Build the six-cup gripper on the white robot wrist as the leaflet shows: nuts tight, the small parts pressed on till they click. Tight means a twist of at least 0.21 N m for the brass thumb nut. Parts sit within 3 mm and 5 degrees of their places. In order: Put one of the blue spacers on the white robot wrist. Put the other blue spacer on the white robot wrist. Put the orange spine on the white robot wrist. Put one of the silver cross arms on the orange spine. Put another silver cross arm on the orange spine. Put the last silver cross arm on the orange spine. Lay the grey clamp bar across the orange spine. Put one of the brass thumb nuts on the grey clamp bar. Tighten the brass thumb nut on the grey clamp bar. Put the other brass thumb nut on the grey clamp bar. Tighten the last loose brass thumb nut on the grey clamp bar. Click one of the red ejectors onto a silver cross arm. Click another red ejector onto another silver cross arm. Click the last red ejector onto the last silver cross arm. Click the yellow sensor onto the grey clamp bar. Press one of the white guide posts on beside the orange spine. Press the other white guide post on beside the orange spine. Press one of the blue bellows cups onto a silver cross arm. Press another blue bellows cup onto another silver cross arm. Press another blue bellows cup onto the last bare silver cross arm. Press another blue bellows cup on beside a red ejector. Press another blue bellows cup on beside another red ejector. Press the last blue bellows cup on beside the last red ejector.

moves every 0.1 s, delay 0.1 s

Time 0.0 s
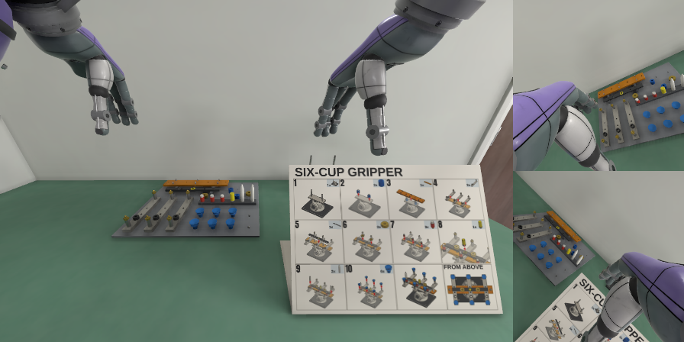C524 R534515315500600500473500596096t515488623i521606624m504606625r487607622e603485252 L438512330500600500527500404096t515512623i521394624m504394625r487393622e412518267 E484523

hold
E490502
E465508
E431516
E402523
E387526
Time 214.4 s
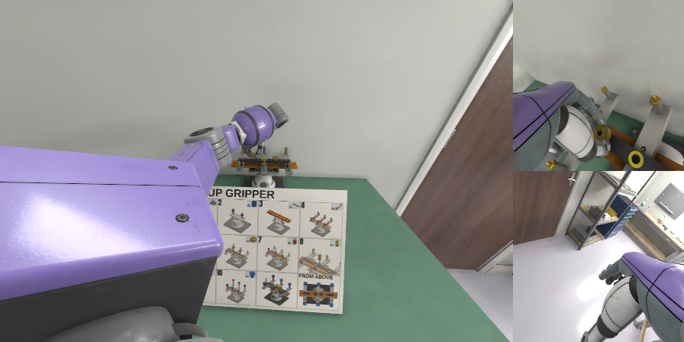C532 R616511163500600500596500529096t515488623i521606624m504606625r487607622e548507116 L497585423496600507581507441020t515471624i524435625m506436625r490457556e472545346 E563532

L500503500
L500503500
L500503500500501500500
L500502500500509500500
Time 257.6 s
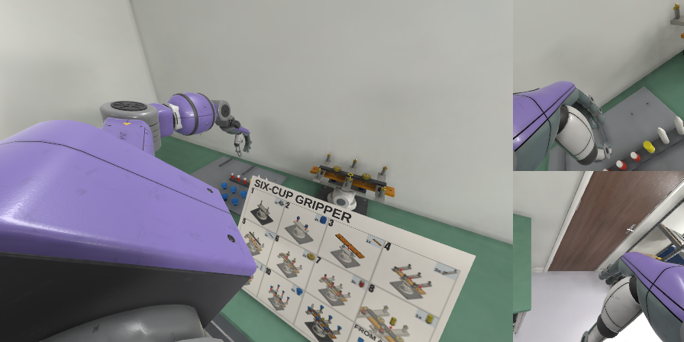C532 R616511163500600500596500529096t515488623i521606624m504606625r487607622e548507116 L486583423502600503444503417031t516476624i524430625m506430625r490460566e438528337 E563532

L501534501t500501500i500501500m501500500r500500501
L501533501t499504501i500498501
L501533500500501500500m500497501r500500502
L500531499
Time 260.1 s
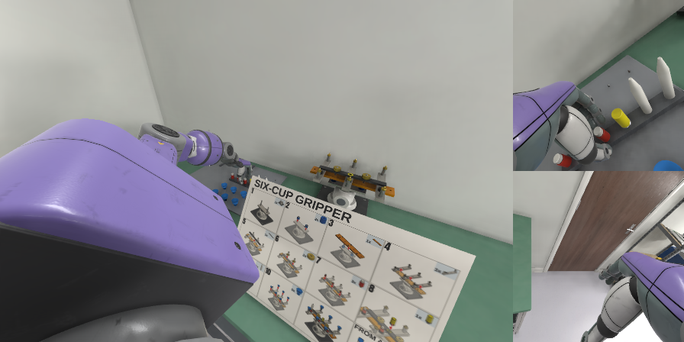C532 R616511163500600500596500529096t515488623i521606624m504606625r487607622e548507116 L487619423502600502443503418031t515476624i524430626m506431625r490460566e445541340 E563532

Lt500495500i500506500m500505500
Lt500495500i500506500m500505500
Lt500496500i500506500m500505500
Lt500496500i500506500m500505500
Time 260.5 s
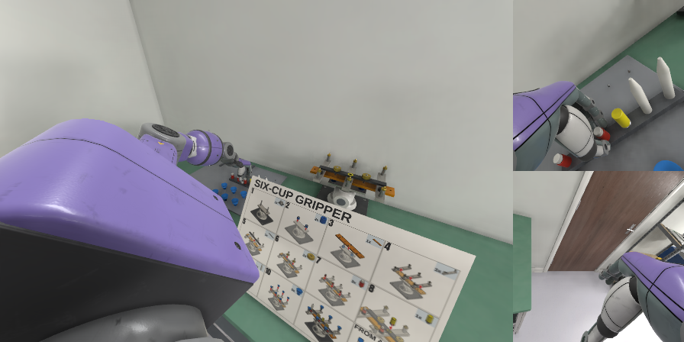C532 R616511163500600500596500529096t515488623i521606624m504606625r487607622e548507116 L487619423502600502443503418018t515470624i524438626m506437625r490460566e445541340 E563532

Lt500496500i500506500m500505500
Lt500496500i500507500m500505500
L500499500t500499500i500502500m500501500
L499495500500500501500t501494498i499504498m500503498r500500499
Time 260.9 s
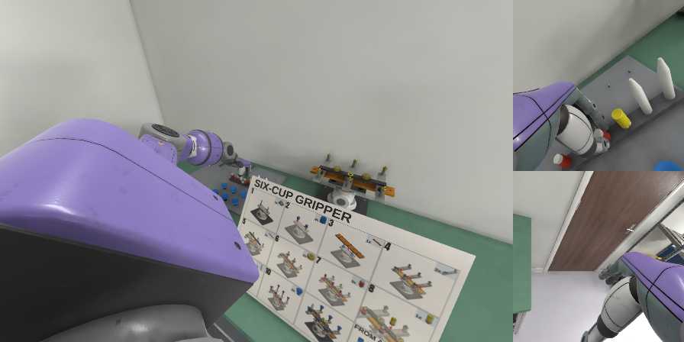C532 R616511163500600500596500529096t515488623i521606624m504606625r487607622e548507116 L487619423502600502443503418010t515468625i524444627m506442626r490460566e445541340 E563532

L499489500t501488496i498505497m500505497r500500497
L500484500t502485495i498507497m500507497
L501481500r500500497
L501483500t501486496i499508497r500500497
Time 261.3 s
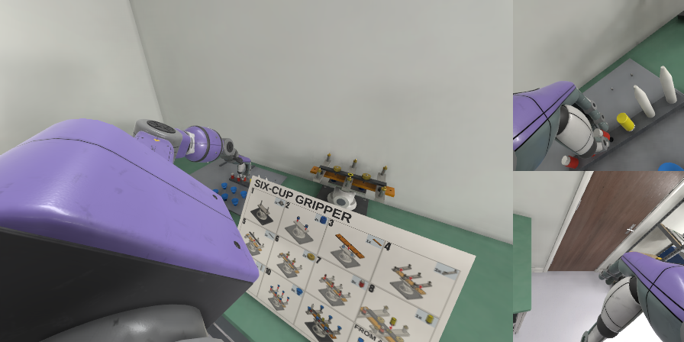C532 R616511163500600500596500529096t515488623i521606624m504606625r487607622e548507116 L486614423501600503443503418008t515466624i524444626m507442625r490460563e444539340 E563532

L500486500m499507497r500500497
L500493499r500500497
L500497500
Lr500499497
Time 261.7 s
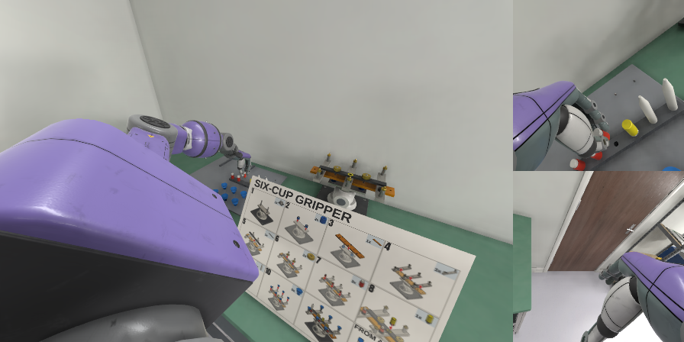C532 R616511163500600500596500529096t515488623i521606624m504606625r487607622e548507116 L487610423501600503443503418007t515465624i524445625m506442626r490459560e442536339 E563532

hold
L501499500
L505490498500501500500r500499498
L512480496500502500500
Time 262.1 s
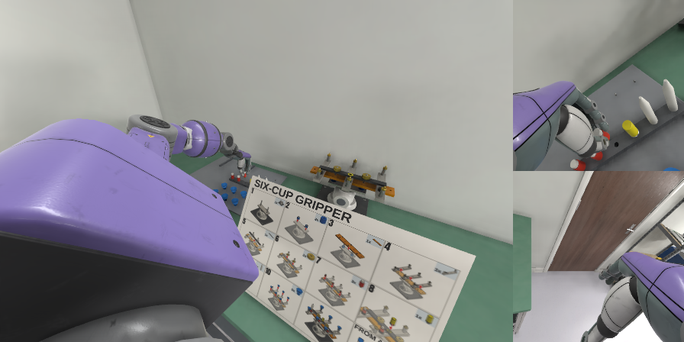C532 R616511163500600500596500529096t515488623i521606624m504606625r487607622e548507116 L487609423501600502443502418007t515465624i524445625m506442626r490458557e442537339 E563532

L525476493500503500500
L539478490500505500500
L548481488500507501500
L552483486500507501500
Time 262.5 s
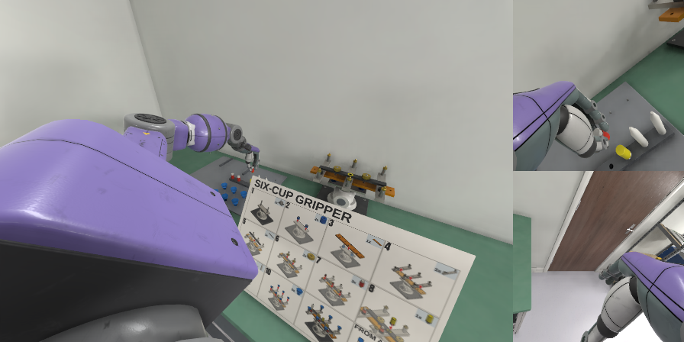C532 R616511163500600500596500529096t515488623i521606624m504606625r487607622e548507116 L499600419501600503439503421007t515465624i524445625m506442626r490458556e442535339 E563532

L552484485500507501500
L553483484500508500500m500508496r500499500
L552483485500508500500
L552483486500507501500
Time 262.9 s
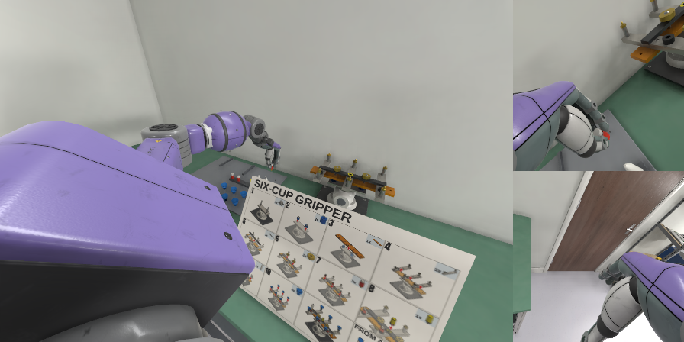C532 R616511163500600500596500529096t515488623i521606624m504606625r487607622e548507116 L520593413500600502431502428007t515465624i524445625m506442625r490457556e450541342 E563532

L554484485500507501500e536512507
L555484484500507501500e540509506
L553485484500507501500e541506504
L553485483500508501500
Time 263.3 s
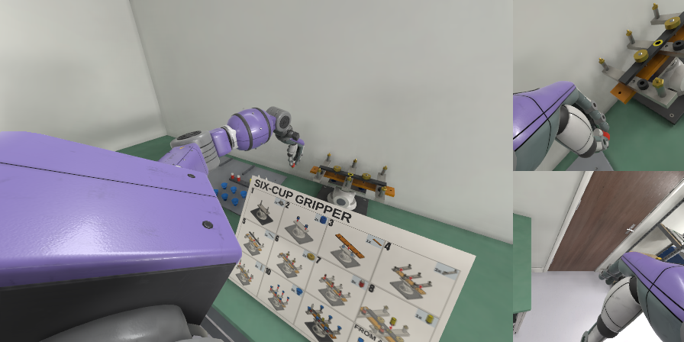C532 R616511163500600500596500529096t515488623i521606624m504606625r487607622e548507116 L543586407499600502424501435007t515465624i524446625m506442625r490457556e464546345 E563532

L551486481500508501500
L550486478500507500500
L548486476501507500500
L547485473501507501500
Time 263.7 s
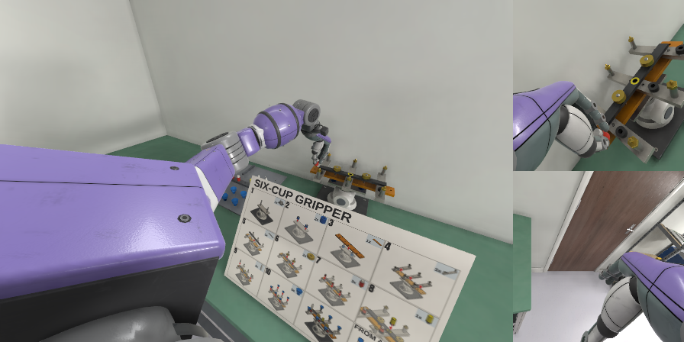C532 R616511163500600500596500529096t515488623i521606624m504606625r487607622e547507116 L564580398498600502417500444007t515465624i524446625m506442625r490457556e482547345 E563532

L546485472500507501500
L546486470500507501500
L545487469500508501500
L544487470500508501500
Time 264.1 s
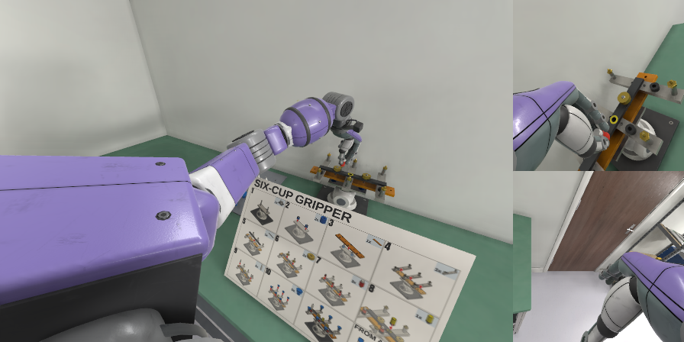C532 R616511163500600500596500529096t515488623i521606624m504606625r487607622e547507116 L583574386497600503412498453007t515465624i524446625m506442625r490457556e498545342 E563532

L543489469500507500500
L542492467500507500500e534487484
L539501469500507500500
L534510475500506500500
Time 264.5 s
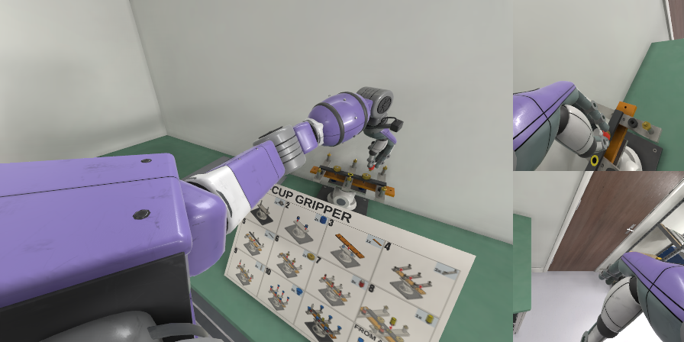C532 R616511163500600500596500529096t515488623i521606624m504606625r487607622e548507116 L601570373496600503407497463007t515465624i524446625m506442625r490457556e513541335 E563532

L523522483
L510525492500501500500
L503521497
L501514499
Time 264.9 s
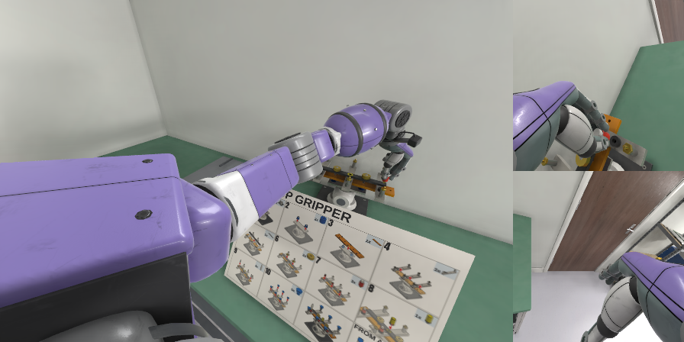C532 R616511163500600500596500529096t515488623i521606624m504606625r487607622e548507116 L609579367496600503406497467007t515465624i524446625m506442625r490457556e521542330 E563532

L500507500
L500505500
hold
hold
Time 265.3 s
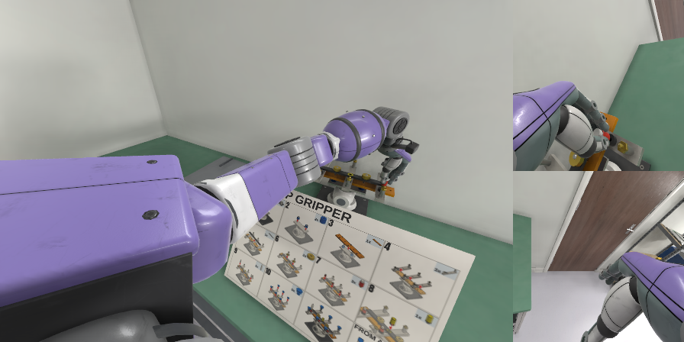C532 R616511163500600500596500529096t515488623i521606624m504606625r487607622e548507116 L609582367496600503406497467007t515465624i524446625m506442625r490457556e521545330 E563532

hold
L501502501
L502504502t502486495i498506498
L502505502
L501504501
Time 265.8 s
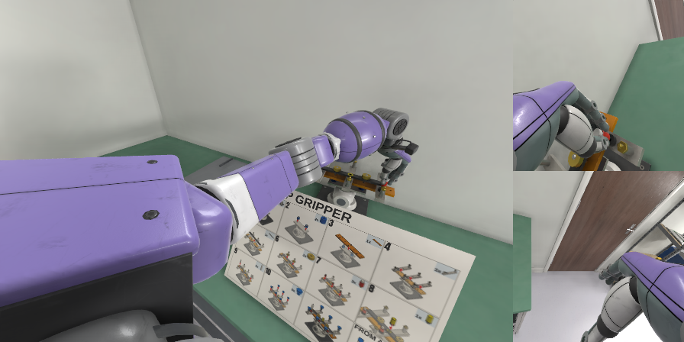C532 R616511163500600500596500529096t515488623i521606624m504606625r487607622e548507116 L609583367496600503406497467007t515465624i524446625m506442625r490457556e522545330 E563532

L500505501
L500505501
L500504501
L500503500
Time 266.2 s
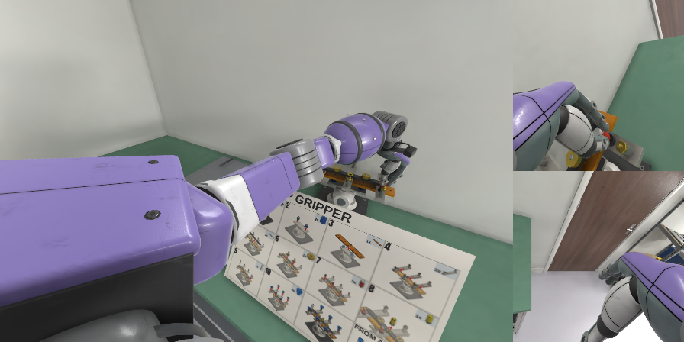C532 R616511163500600500596500529096t515488623i521606624m504606625r487607622e548507116 L610584368496600503406497467007t515465624i524445625m506442625r490457556e522545329 E563532

hold
hold
hold
L500502500t502480492i497510496m499512494
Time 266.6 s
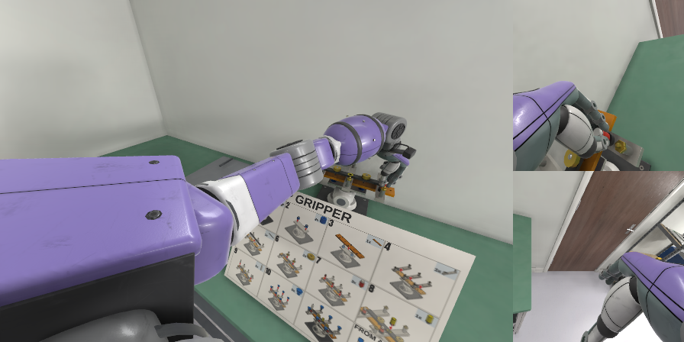C532 R616511163500600500596500529096t515488623i521606624m504606625r487607622e548507116 L610585368496600503406497467007t515465624i524445625m506442625r490457556e522546329 E563532

L500505500t503474489i497513495m499515492
L500506500
L500507500t503474489
L500508501
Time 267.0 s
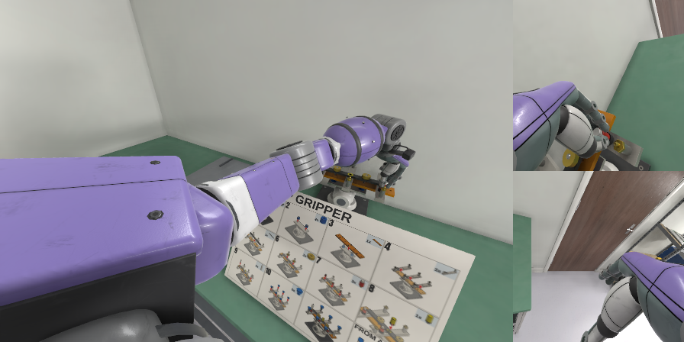C532 R616511163500600500596500529096t515488623i521606624m504606625r487607622e548507116 L610586368496600503406497467005t516465624i524447625m505443625r490457556e522546329 E563532

L500509501
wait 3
L500506501
L500503501
L500501501
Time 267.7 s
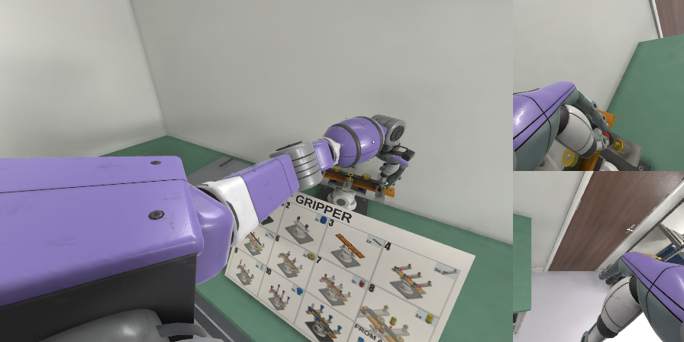C532 R616511163500600500596500529096t515488623i521606624m504606625r487607622e548507116 L610586368497600503406498467005t516465624i524447625m505443625r490457556e522547329 E563532

L500499501
L500498501
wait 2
L500498500t501486495i498506497m500507496
Lt499500500i500501500m500501500
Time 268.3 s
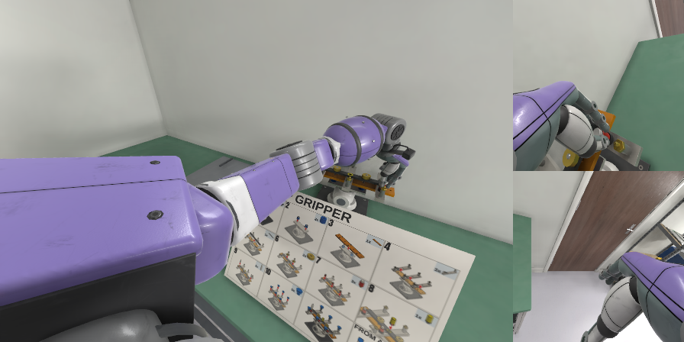C532 R616511163500600500596500529096t515488623i521606624m504606625r487607622e548507116 L610586368496600503406497467005t516465624i525447625m505443625r490457556e522546329 E563532

Lt500501500i500499500m500499500
Lt500501500i500499500m500499500
Lt500501499i500498499m500498499
Lt500502500i500498500m500497500
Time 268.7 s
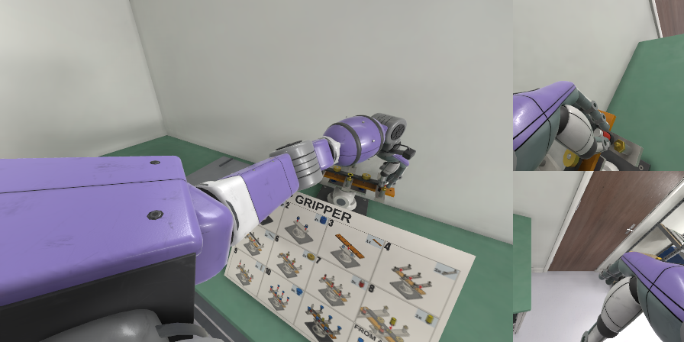C532 R616511163500600500596500529096t515488623i521606624m504606625r487607622e548507116 L610586368496600503406497467009t516467624i525445626m505441625r490457556e522546329 E563532

Lt500508500i500487500m500492500r500502504
Lt500509500i499487500m501492500r500503506
Lt500505500i499491500r500503507
Li499497500r500501506
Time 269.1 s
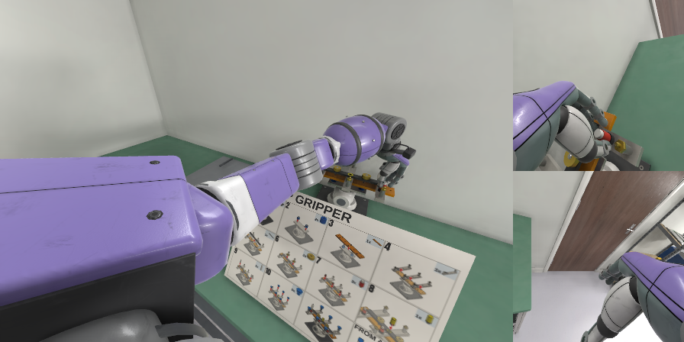C532 R616511163500600500596500529096t515488623i521606624m504606625r487607622e548507116 L610585368496600503406497467025t516474624i525434625m505434625r490459559e522546329 E563532

hold
hold
L500495500r500500501
L499484500r500500501
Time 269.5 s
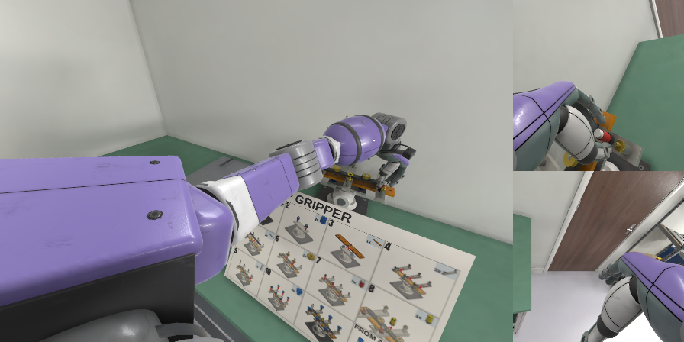C532 R616511163500600500596500529096t515488623i521606624m504606625r487607622e548507116 L610585368496600503406497467029t516475624i524431625m506431625r490460565e522546329 E563532

L495472503500499500500
L488465509500498500500
L477470517500495500500t499500500
L466482526500492499500
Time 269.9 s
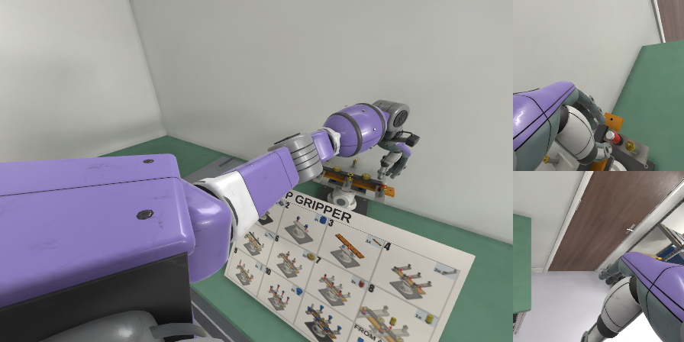C532 R616511163500600500596500529096t515488623i521606624m504606625r487607622e548507116 L607576369496600503406497466029t516475624i524431625m506431625r490460566e520542331 E563532

L459496533500491499500
L457506535500491499500e464505520
L459513533500491500500
L459515532500491500500
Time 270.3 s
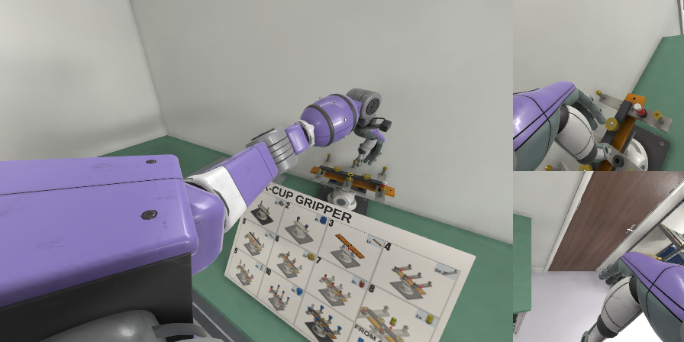C532 R616511163500600500596500529096t515488623i521606624m504606625r487607622e548507116 L590573383497600503412499453029t515475624i524431625m506431625r490460566e504543340 E563532

L458515531500491499500
L455516529500490499500
L455517526500490499500
L454517524500491499500
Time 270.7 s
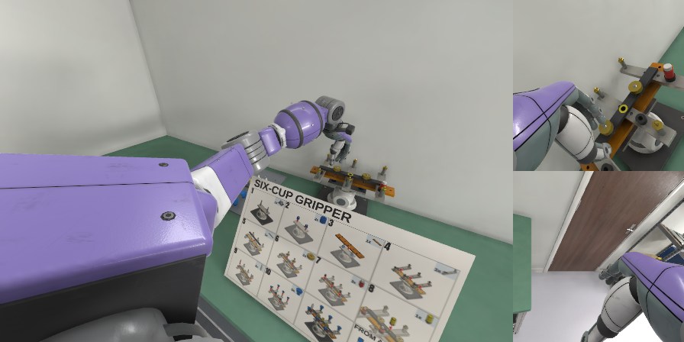C532 R616511163500600500596500529096t515488623i521606624m504606625r487607622e548507116 L574578394498600503418500443029t515475624i524431625m506431625r490460566e492547343 E563532

L452517523500491500500
L451516522500491500500
L450516520500490499500
L450517518500490499500
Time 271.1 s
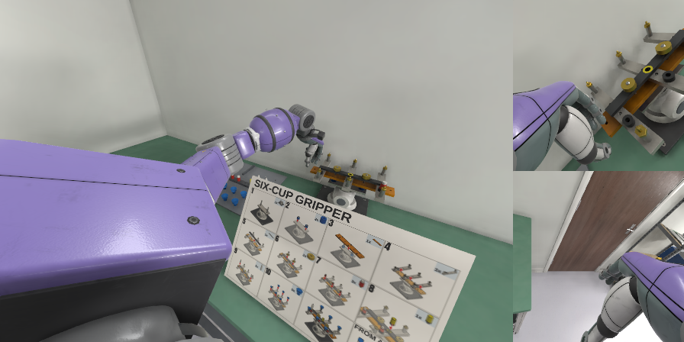C532 R616511163500600500596500529096t515488623i521606624m504606625r487607622e548507116 L554585404498600503426500432029t515475624i524431625m506431625r490460566e477549345 E563532

L449516516500491500500
L449514515500491500500
L448514515500491499500
L450514515500491499500
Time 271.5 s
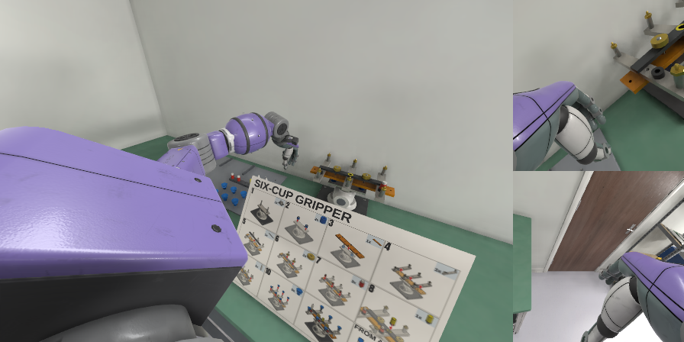C532 R616511163500600500596500529096t515488623i521606624m504606625r487607622e548507116 L533592411499600503436501423029t515475624i524431625m506431625r490460566e460547344 E563532

L449515515500491499500
L450516515500491499500
L448517517500490500500
L448517517500490500500
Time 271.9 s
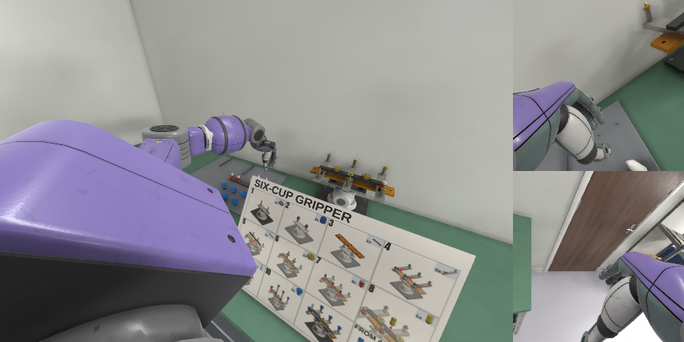C532 R616511163500600500596500529096t515488623i521606624m504606625r487607622e548507116 L512598417500600503447503415029t515475624i524431625m506431625r490460566e448541342 E563532

L451515516500491499500
L455513515500492499500
L460512513500493500500
L466511511500494500500
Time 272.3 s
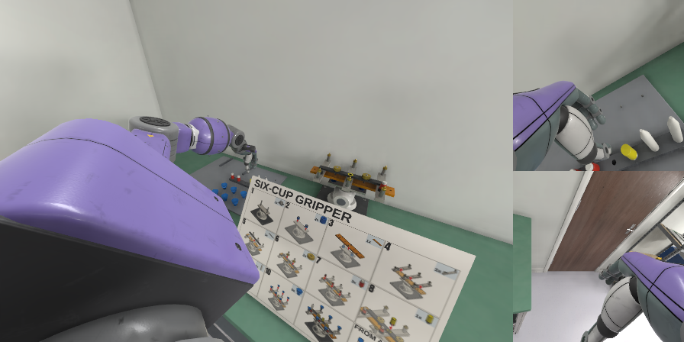C532 R616511163500600500596500529096t515488623i521606624m504606625r487607622e548507116 L489605425501600503460503408029t515475624i524431625m506431625r490460566e443536340 E563532

L474509508500495500500
L479507506500496500500
L487504503500497500500
L493501502
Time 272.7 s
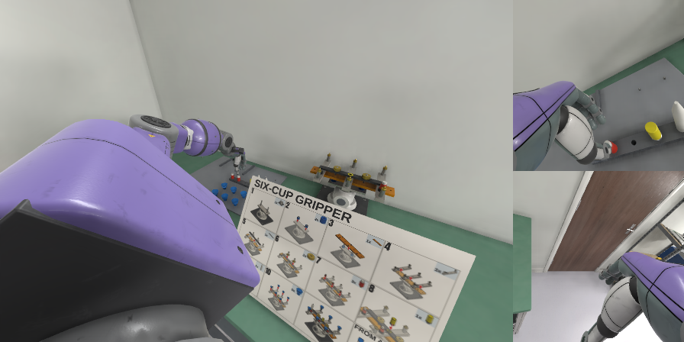C532 R616511163500600500596500529096t515488623i521606624m504606625r487607622e548507116 L480608428501600503465503406029t515475624i524431625m506431625r490460566e443536340 E563532

hold
hold
hold
L501506499
L501512499
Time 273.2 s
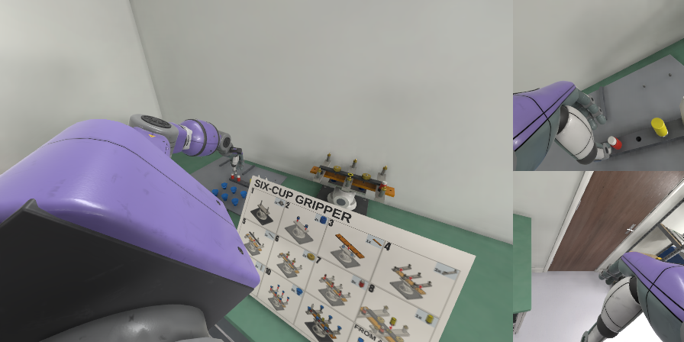C532 R616511163500600500596500529096t515488623i521606624m504606625r487607622e548507116 L478609428501600503467503406029t515475624i524431625m506431625r490460566e443536339 E563532

L501517499
L501517500
L500515500
L500513500
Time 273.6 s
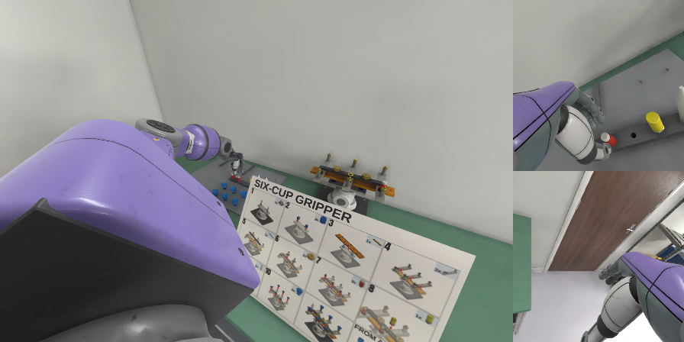C532 R616511163500600500596500529096t515488623i521606624m504606625r487607622e548507116 L479614428501600503467503406029t515475624i524431625m506431625r490460566e444539340 E563532

L500510500
L500508499
hold
hold
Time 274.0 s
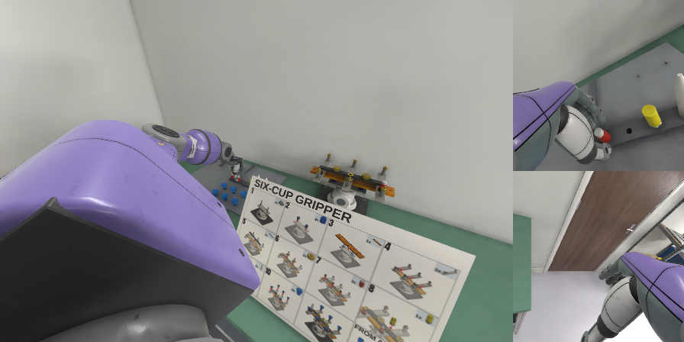C532 R616511163500600500596500529096t515488623i521606624m504606625r487607622e548507116 L478619428501600503467503406029t515475624i524431625m506431625r490460566e445542340 E563532

hold
Lt500496500i500505500m500504500
L500500501
Lt500496500i500505500m500504500
Lt500496500i500505500m500504500
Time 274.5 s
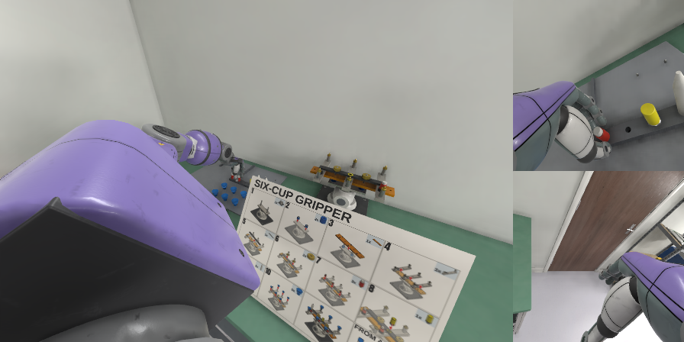C532 R616511163500600500596500529096t515488623i521606624m504606625r487607622e548507116 L478619428501600503467503406023t515472624i524435625m506434625r490460566e445542340 E563532

Li500505500m500504500
Lt500497500i500505500m500504500
Lt500497500i500505500m500504500
Lt500496500i500506500m500504500
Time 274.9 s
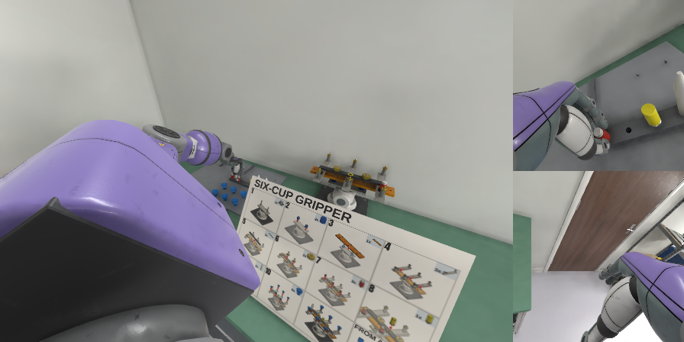C532 R616511163500600500596500529096t515488623i521606624m504606625r487607622e548507116 L479619428501600503467503406014t515468624i524441626m506439625r490460566e445542340 E563532

Lt500496500i500506500m500505500
Lt500497499i499502499m500501499
Lt501491497i498503498m500503498r500500498
Lt502486495i498505497m500505497r500500497
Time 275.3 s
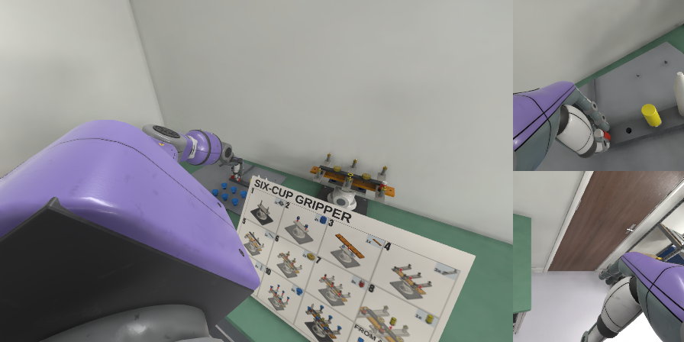C532 R616511163500600500596500529096t515488623i521606624m504606625r487607622e548507116 L479619428501600503467503406009t515467625i525445626m506442626r490460566e445542340 E563532

L500497500i498507497r500500497
L500492500t501487496i498508497m500507497r500500497
L499486500r500500497
L500482499r500500497
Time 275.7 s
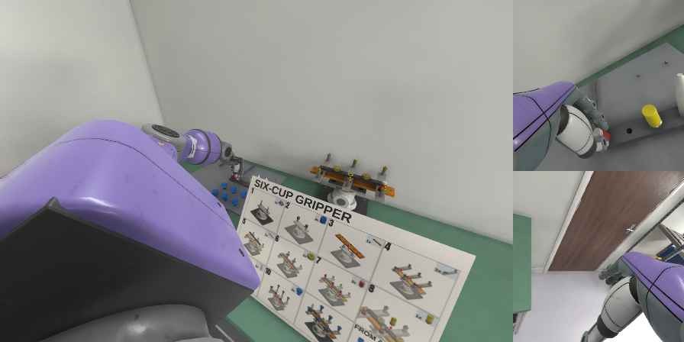C532 R616511163500600500596500529096t515488623i521606624m504606625r487607622e548507116 L478618428501600503467503406008t515465624i524444625m506441625r490460562e445541340 E563532

L500481500i499508497m499507497r500500497
L500484500
L500490500r500499498
L500496500
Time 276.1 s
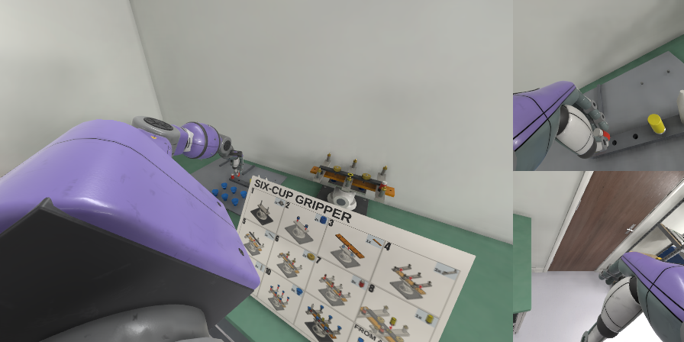C532 R616511163500600500596500529096t515488623i521606624m504606625r487607622e548507116 L478611428501600503467503406007t515465624i524444625m506442625r490460559e443537340 E563532

L500499500
Lr500499499
hold
L506498499500502500500
L517495496500505500500r500499499
